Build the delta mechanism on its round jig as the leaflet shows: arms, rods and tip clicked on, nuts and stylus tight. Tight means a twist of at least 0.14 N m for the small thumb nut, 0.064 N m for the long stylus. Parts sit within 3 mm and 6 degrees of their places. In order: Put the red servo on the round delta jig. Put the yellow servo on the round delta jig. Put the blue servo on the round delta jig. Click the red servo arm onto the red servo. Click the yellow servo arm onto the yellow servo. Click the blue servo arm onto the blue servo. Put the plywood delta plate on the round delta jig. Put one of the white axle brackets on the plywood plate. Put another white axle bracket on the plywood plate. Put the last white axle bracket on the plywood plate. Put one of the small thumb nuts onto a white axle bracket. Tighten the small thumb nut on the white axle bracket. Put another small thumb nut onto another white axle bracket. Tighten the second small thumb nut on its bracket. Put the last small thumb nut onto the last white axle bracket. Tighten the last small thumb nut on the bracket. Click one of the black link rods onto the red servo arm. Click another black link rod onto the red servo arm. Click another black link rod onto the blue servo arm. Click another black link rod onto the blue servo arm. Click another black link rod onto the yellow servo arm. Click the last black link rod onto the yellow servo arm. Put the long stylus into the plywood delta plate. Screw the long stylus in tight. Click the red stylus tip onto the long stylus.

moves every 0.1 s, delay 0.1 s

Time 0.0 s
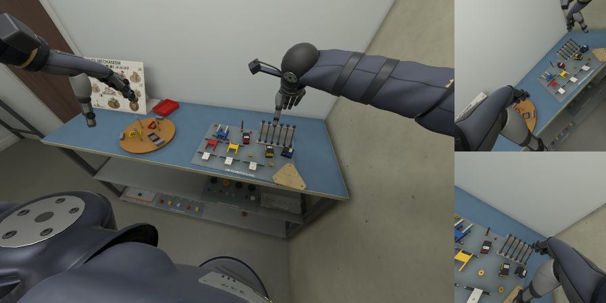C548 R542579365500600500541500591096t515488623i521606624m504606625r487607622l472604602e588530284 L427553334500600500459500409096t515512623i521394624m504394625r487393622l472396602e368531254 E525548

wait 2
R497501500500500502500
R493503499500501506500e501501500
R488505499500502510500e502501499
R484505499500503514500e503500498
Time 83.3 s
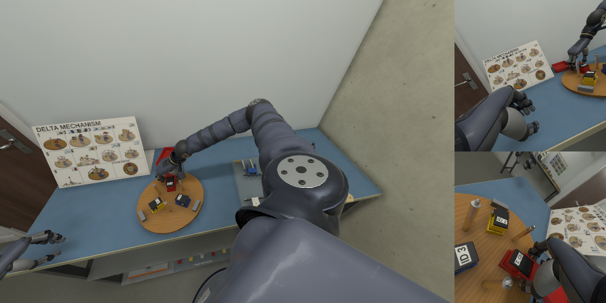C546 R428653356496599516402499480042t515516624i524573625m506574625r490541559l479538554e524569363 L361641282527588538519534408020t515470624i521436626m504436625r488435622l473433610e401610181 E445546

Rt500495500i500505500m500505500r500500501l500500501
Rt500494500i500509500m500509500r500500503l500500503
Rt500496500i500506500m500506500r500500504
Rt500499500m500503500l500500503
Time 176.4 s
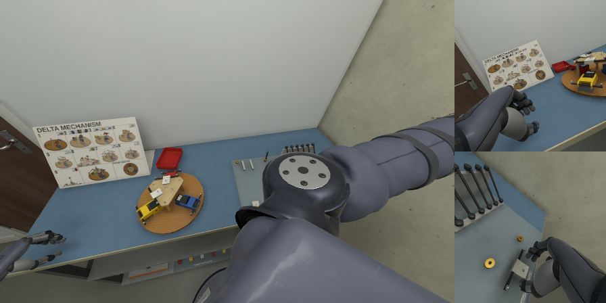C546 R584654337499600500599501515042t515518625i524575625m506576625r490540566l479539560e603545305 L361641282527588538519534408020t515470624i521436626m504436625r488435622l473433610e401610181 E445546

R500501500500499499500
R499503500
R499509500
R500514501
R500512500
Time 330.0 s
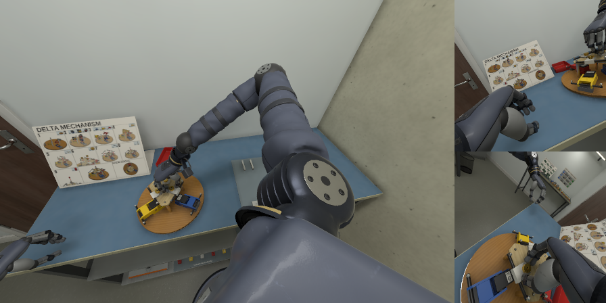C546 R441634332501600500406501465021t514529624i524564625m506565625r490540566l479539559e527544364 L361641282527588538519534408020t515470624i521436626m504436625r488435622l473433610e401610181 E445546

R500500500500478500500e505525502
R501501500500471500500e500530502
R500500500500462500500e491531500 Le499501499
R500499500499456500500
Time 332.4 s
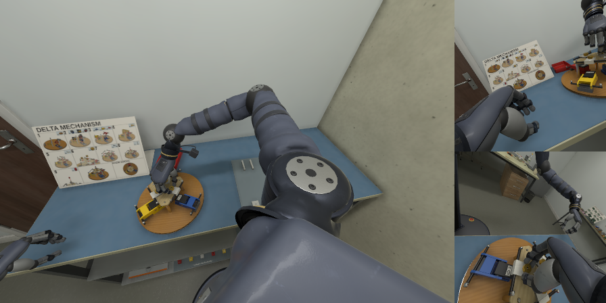C546 R440634332501600501442501419014t514530624i524560625m506560626r490540566l479539559e524558364 L360641282527588538519534408020t515470624i521436626m504436625r488435622l473433610e401610181 E445546

R500499500500532501500r500500497e511484499
R500499500500528501500t502513496i499493498r500500497l501501498
R500500500500526501500t502511497i499494498m499493497l501501498e502491499
R500500499500526500500t502508497i499495498m499494497r500500497l501501498
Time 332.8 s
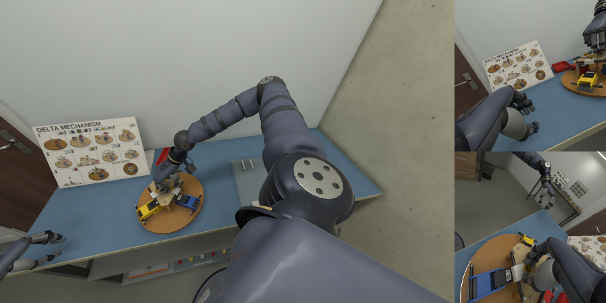C546 R440635332501600501410501457012t514532624i524559625m507559626r490540562l479540556e529552364 L360641282527588538519534408020t515470624i521436626m504436625r488435622l473433610e401610181 E445546

R500500499500528500500l500500498
R500500500500530500500t503510497r500501497l500500498
R500499500500532501500t503512497i499495498l500500498
R500499500500538501500t503513496i499494498m500493497r500501498l500501498
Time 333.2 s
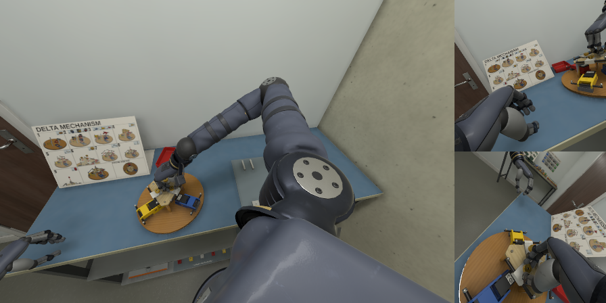C546 R440634332501600501400501496013t514531624i524558625m506559625r490540559l479540553e532554364 L361640282527588538519534408020t515470624i521436626m504436625r488435622l473433610e401610181 E445546

R500500500500545500500r500501498e476514500
R499500500501550500500i498493498
R499499500501553500500r499501499l500501499
R500499499501554500500r499501499e449516494
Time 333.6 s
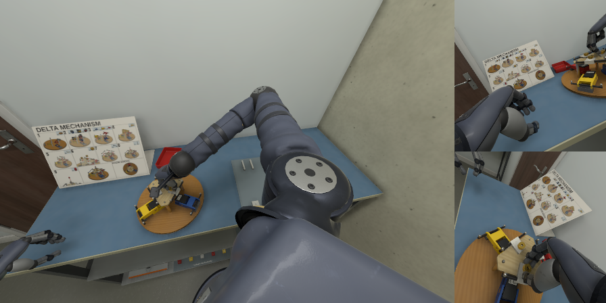C546 R440634332500600500418500557012t515532624i524559625m506559625r490542557l478541551e523560364 L360641282527589538519534408020t515470624i521436626m504436625r488435622l473433610e401610181 E445546

R500500500501554500500
R500500500501554499500
R500501499500554499500e453509485
R500500499500540499500e465497489
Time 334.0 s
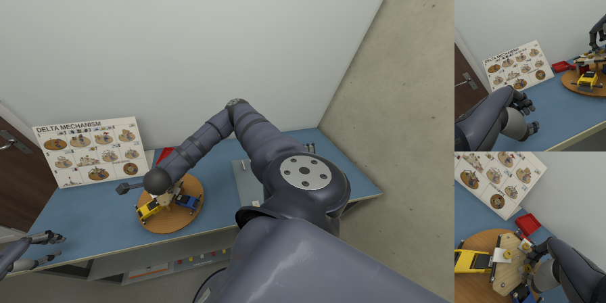C546 R440634333499600501483499599012t515531624i524558625m506559625r490542556l478542551e503569360 L361641282527588538519534408020t515470624i521436626m504436625r488435622l473433610e401610181 E445546

R500499499501518499500
R500499499500505499500
hold
Rt503510498i499495498m500495498r500501500
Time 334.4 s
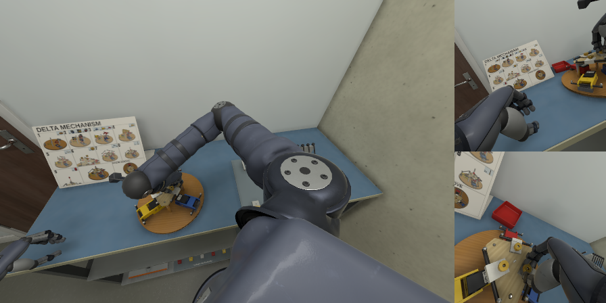C546 R440634332499600501520499598012t514531624i524558625m506559625r490542556l478542551e495568357 L361641282527588538519534408020t515470624i521436626m504436625r488435622l473433610e401610181 E445546

Rt502507499i499496499m500496499
R500499499t501503499i500498499m500499499
R500498499500497499500t500499500i500501500m500500499r500499500
R500498500500480499500t500498500i500502500m500501500e510489506
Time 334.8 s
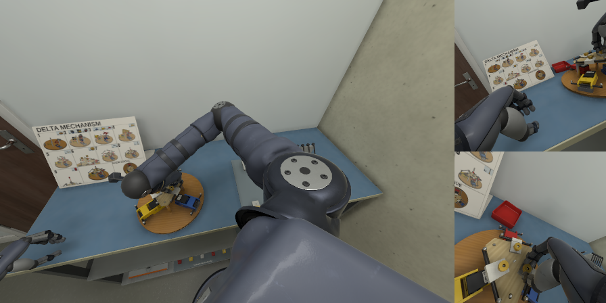C546 R440634332500600501520499598013t515531624i524559626m507560626r490543556l478542551e494568357 L361641282527588538519534408020t515470624i521436626m504436625r488435622l473433610e401610181 E445546

R500499500500460500500t500497500i500502500m500502500
R500499500499449500500i500502500m500502500e538481514
R501500500499447500500
R501500500500447500500t500502500e549484510
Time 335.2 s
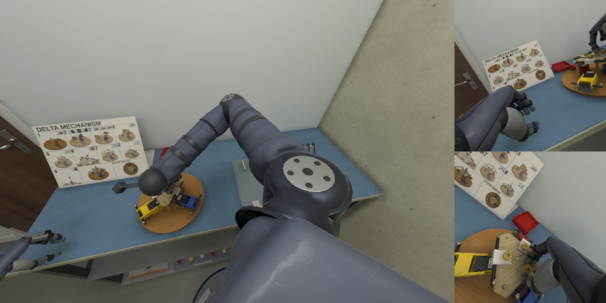C546 R440634332501600501470500595019t515528624i524561625m507562626r490542556l478542551e504562361 L361641282527588538519534408020t515470624i521436626m504436625r488435622l473433610e401610181 E445546

R501500500500447500500t500502500i500503500m500503500r500500503l500498503
R500500500499447500500t500501500r500499503l500499503e548484504
R501500500499449500500r500499503l501498506
R501499500499456500500r500498503l501499504
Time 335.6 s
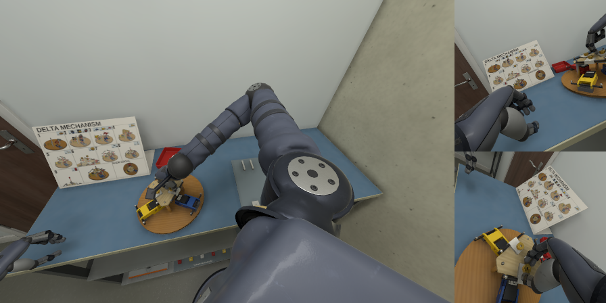C546 R440634332501600501411501545020t515529624i524564625m507564625r490542558l478541553e524556364 L361641282527588538519534408020t515470624i521436626m504436625r488435622l473433610e401610181 E445546

R500499500499463500500r500498503l501499503e509481499
R499500500499467500500r500498503l500499502
R499500501499471500500r500500502l500500502
R499500501499476500500r500500502
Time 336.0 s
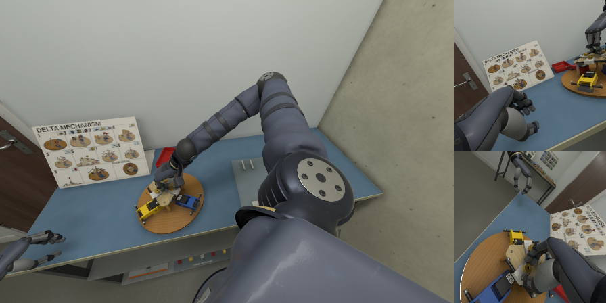C546 R441634332501600501401501488021t515529624i524565625m507565625r490539562l479539557e528548364 L360641282527589538519534408020t515470624i521436626m504436625r488435622l473433610e401610181 E445546

R499499502500479501500r500500502l501500502e493492499
R500500501500479500500r500500502e501510501
R501500500500479500500
R500500500500476500500r500501501e503527502
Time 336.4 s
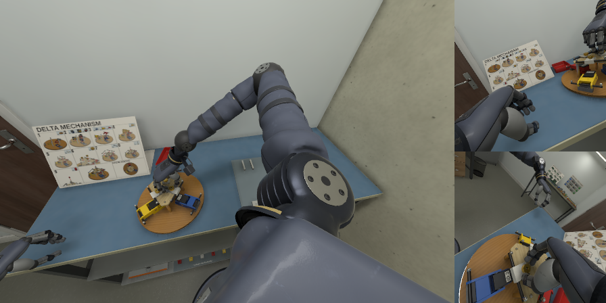C546 R440634333501600501411501455021t515529624i524565626m507565625r490539564l479539559e526544364 L361641282527588538519534408020t515470624i521436626m504436625r488435622l473433610e401610181 E445546

R500500500500468500500r500501501e498532502
R501500500499461500500
R500499499499455500500
R499500499500450500500
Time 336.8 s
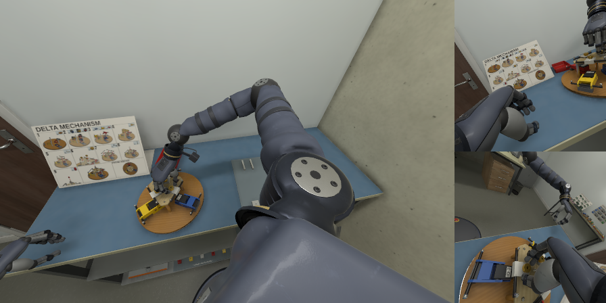C546 R440633332500600501440501420021t515529624i524565626m507565625r490540566l479539560e524555364 L360640282527589538519534408020t515470624i521436626m504436625r488435622l473433610e401610181 E445546

R499501499500447499500e453506494
R499500500500447499500
R499500500500462500500
R501501500501484500500
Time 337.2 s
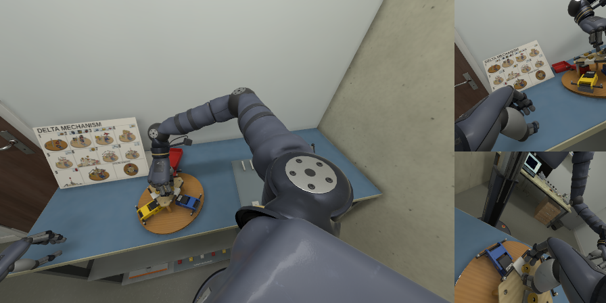C546 R440635332500600500512500401021t515529624i524565626m507565625r490540566l479539560e507560362 L360642282527588538519534408020t515470624i521436626m504436625r488435622l473433610e401610181 E445546

hold
hold
hold
hold
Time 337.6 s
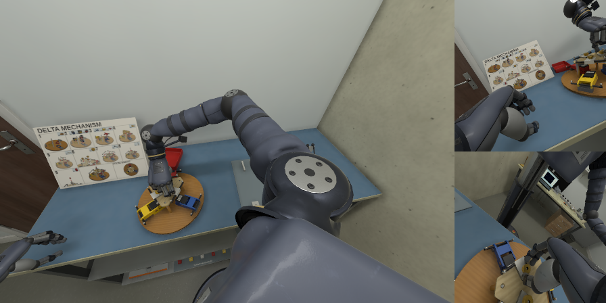C546 R440635332500600501525501403021t515529624i524565626m507565625r490540566l479539560e503561361 L360642282527588538519534408020t515470624i521436626m504436625r488435622l473433610e401610181 E445546

R499501500t500504501i500495500m500495500
hold
Rt500504500i500494500m500495500
R501501500500503500500t500500499i500498500m500494500
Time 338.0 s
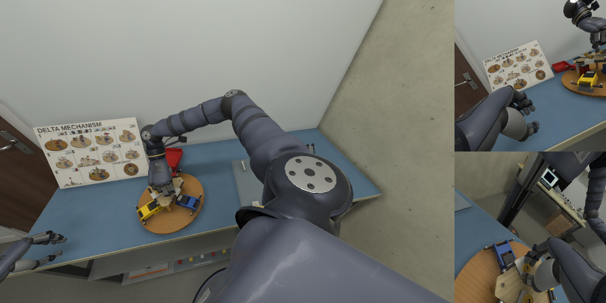C546 R440635332500600501525501403016t515531625i524562626m507562626r490540566l479539560e503561361 L361642282527588538519534408020t515470624i521436626m504436625r488435622l473433610e401610182 E445546

R500501500500521500500t501506498i499497499m500497499
R500501500500542500500t502516495i498493497m499494497r500501498l500500498e535499507
R501500501500552500500t503525492i498489496m499492495r500500497l500500497
R502500500500552501500t504526491i498488496m499491495e543492505
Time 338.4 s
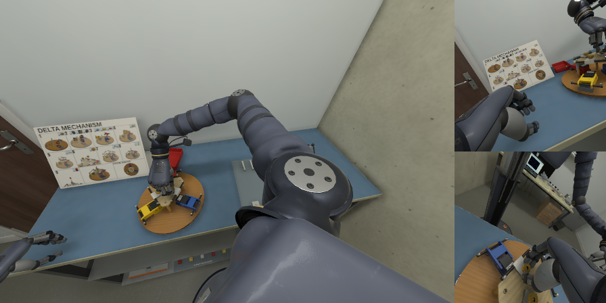C546 R440636332501600501494501400013t514532624i524560625m506559625r490540565l479539560e511561363 L361643282527588538519534408020t515470624i521436626m504436625r488435622l473433610e402611182 E445546

R501500499500547501500r500500497l501500497
R500500499500542501500i497487495m500490495r500500497e527485501 Le499501498
R500500499500538501500l501501498
R500500499500533501500r500500497l500500498
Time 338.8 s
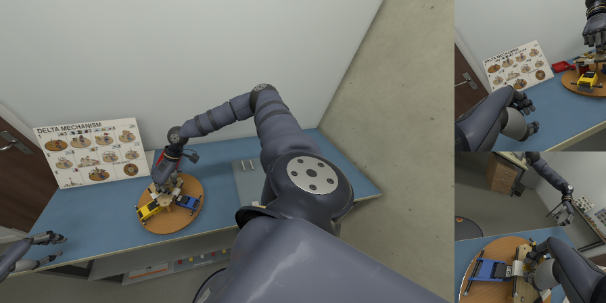C546 R440636333501600501430501428011t513534624i524560626m506559625r490540561l479539556e526556364 L360642282527589538519534408020t515470624i521436626m504436625r488435622l473433610e401610181 E445546

R500500499500529500500e509496500
R500500499500527500500t506524491r500501497l500500498e511506499 Le500500500
R500500498500528500500e513517499 Le500500500
R500500498500531500500e512524498
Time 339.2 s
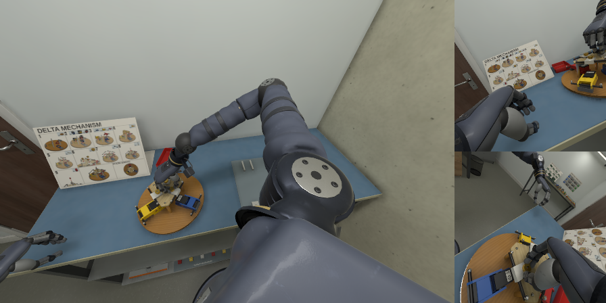C546 R440636332501600501406501466011t513534624i523560625m507559625r490540559l479539554e531554364 L360642282527589538519534408020t515470624i521436626m504436625r488435622l473433610e401610181 E445546

R500500499501534500500r499501498l500501499e508529497
R499500499501537500500e500533496
R499500499501545501500
R499500499501551501500t507524491r500502499l500501499
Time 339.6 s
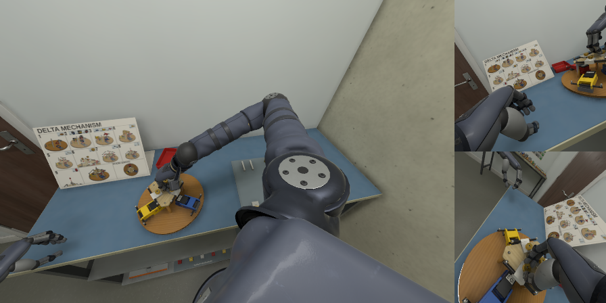C546 R440636332501600500401501515011t513533624i523560625m507559625r490541557l478541552e534566362 L360642282527589538519534408020t515470624i521436626m504436625r488435622l473433610e401610181 E445546

R499500499501553501500
R498500499501546500500
R498500499501525500500
hold
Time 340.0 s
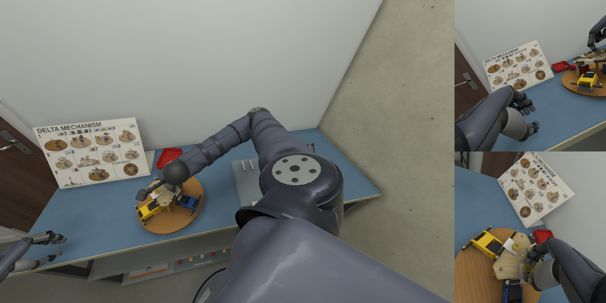C546 R440636332500600500436500577011t514533624i523560625m507559625r490543556l478542551e521577361 L360642282527589538519534408020t515470624i521436626m504436625r488435622l473433610e401610181 E445546

R499499500500501499500
hold
hold
R498500500501523500500e476508495
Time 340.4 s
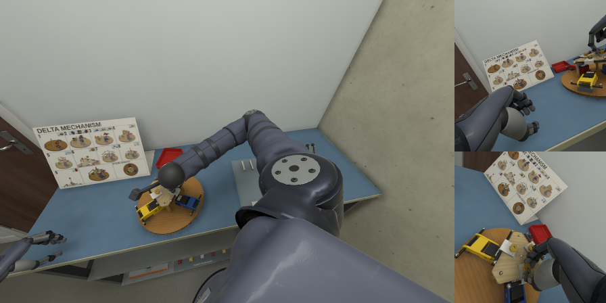C546 R440636332500600500442500581011t514533624i523560625m507559625r490543556l478542551e519578360 L360642282527589538519534408020t515470624i521436626m504436625r488435622l473433610e401610181 E445546

R498500500501545500500
R498500500501551500500e454519485
R498501499500549499500e454496490
R498500500500534499500e464481496
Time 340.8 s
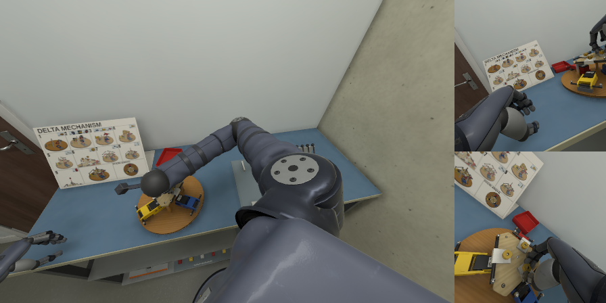C546 R440636332499600500489500599011t514533624i523560625m507559625r490543556l478542551e506583357 L360642282527588538519534408020t515470624i521436626m504436625r488435622l473433610e401610181 E445546

R499499501501515499500
hold
hold
Rt505516495i499492497m499493497
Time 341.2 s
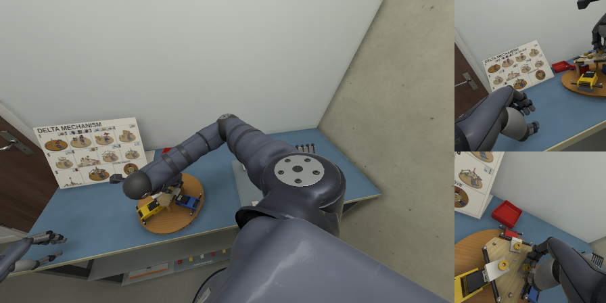C546 R440636332500600501519499598011t513534624i523560625m507559625r490543556l478542551e498579356 L360642282527588538519534408020t515470624i521436626m504436625r488435622l473433610e401610181 E445546

Rt501504499i500498499m500498499
Rt500499500i500501500m500501500
Rt500498500i499503500m500503500
R499500500t501497500i499504500m500504500
Rt501497500
hold
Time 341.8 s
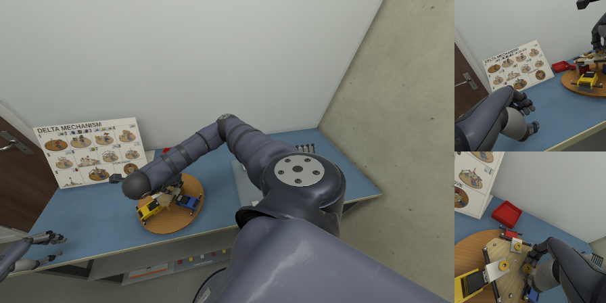C546 R440636332500600501520499598018t513530624i523564625m506563625r490543556l478542551e497579356 L361642282527588538519534408020t515470624i521436626m504436625r488435622l473433610e401610181 E445546

Rr500499502l500499501
Rt501500500i501500500m500501500r500498504
R501499500r500497505l501498505e498494501
R500498500500493500500r500499506l501499504e500483505
R499498501500473500500t501500500l501498504e510468512
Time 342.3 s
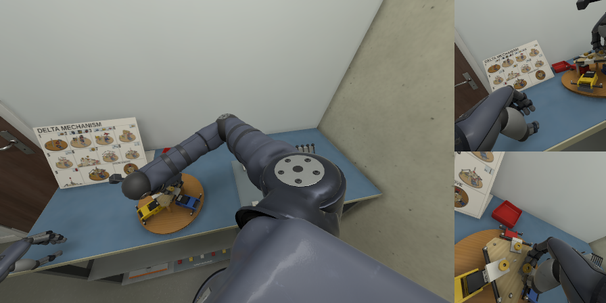C546 R440636332501600501519499598021t514529624i524565625m506564625r490541559l478540553e497578356 L361642282527588538519534408020t515470624i521436626m504436625r488435622l473433610e401610181 E445546

R500499500499455500500r500500504l501499503e526466516
R502500500499447499500r500500502
R502500500500446500500r500500502l500500502
R501500500500446500500r500500502
